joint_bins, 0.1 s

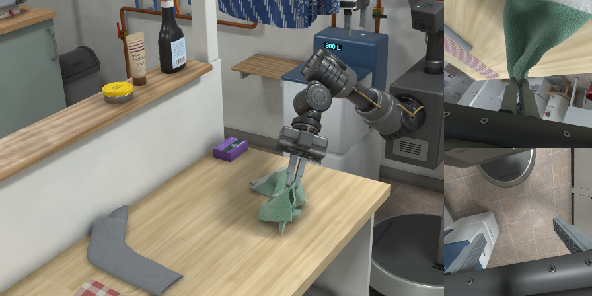R joints 159 -6 -121 67 66 106 -57, 312 51 207, 0 0 -100, 0 100 0, 110. L joints 149 42 50 64 55 16 -104, 55 946 115, -15 73 -67, -83 -46 -31, 6. Torso joints 368. Camera -604 2133 879, 52 -73 -44, -82 -57 -4

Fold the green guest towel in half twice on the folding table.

128 128 128 128 128 128 128 255 128 126 127 136 126 130 131 12 128
